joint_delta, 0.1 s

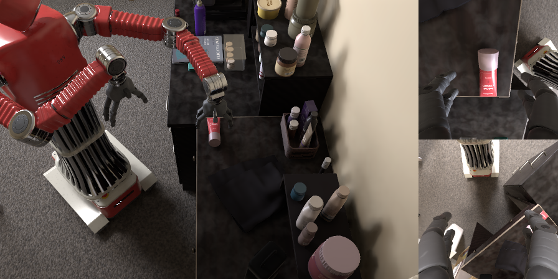R joints 97 -2 -66 80 -92 114 172, 463 90 289, 0 0 -100, 0 100 0, 126, tips 18 -74 147, 18 74 147, -18 74 147, -18 -74 147. L joints 86 43 -80 65 -97 91 -115, 636 370 95, 0 0 -100, -72 -70 0, 116, tips 18 66 147, 18 -66 147, -18 -66 147, -18 66 147. Torso joints 396. Camera 1248 -284 1300, -39 40 -83, 72 70 0

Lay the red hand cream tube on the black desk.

L472496495493492468497484t500491500i500511500m500511500r500489500
